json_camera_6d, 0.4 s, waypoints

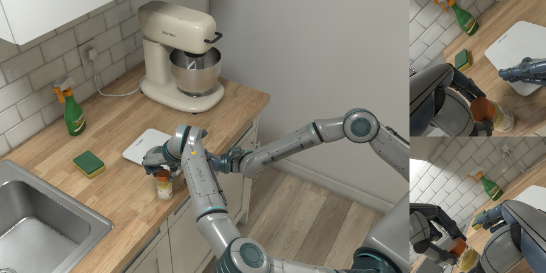R -81 98 1188, -81 45 -38, -59 -59 55, 84, tips 15 -2 122, 21 97 121, 4 98 123, -12 98 120, -28 97 101. L -125 110 1159, 0 75 66, 85 35 -40, 31, tips 15 -20 122, 24 -66 123, 6 -66 123, -8 -29 65, -17 -31 58. Camera 945, 0 -75 -66
{"right": {"position": [-0.081, 0.098, 1.188], "rotation": [-0.026, -0.667, -0.744, -0.589, -0.591, 0.551], "gripper": 0.084, "thumb": [0.015, -0.002, 0.122], "index": [0.021, 0.097, 0.121], "middle": [0.004, 0.098, 0.123], "ring": [-0.012, 0.098, 0.120], "little": [-0.028, 0.097, 0.101]}, "left": {"position": [-0.125, 0.110, 1.159], "rotation": [0.534, -0.558, 0.635, 0.846, 0.351, -0.402], "gripper": 0.031, "thumb": [0.015, -0.020, 0.122], "index": [0.024, -0.066, 0.123], "middle": [0.006, -0.066, 0.123], "ring": [-0.008, -0.029, 0.065], "little": [-0.017, -0.031, 0.058]}}

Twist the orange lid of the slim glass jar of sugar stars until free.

{"right": {"position": [-0.134, 0.138, 1.170], "rotation": [-0.026, -0.667, -0.745, -0.588, -0.592, 0.551], "gripper": 0.085, "thumb": [0.015, -0.002, 0.122], "index": [0.021, 0.096, 0.121], "middle": [0.004, 0.098, 0.123], "ring": [-0.013, 0.099, 0.120], "little": [-0.028, 0.097, 0.101]}, "left": {"position": [-0.126, 0.111, 1.159], "rotation": [0.534, -0.559, 0.634, 0.846, 0.351, -0.403], "gripper": 0.016, "thumb": [0.017, -0.041, 0.116], "index": [0.023, -0.057, 0.121], "middle": [0.006, -0.057, 0.120], "ring": [-0.008, -0.029, 0.064], "little": [-0.016, -0.031, 0.058]}}
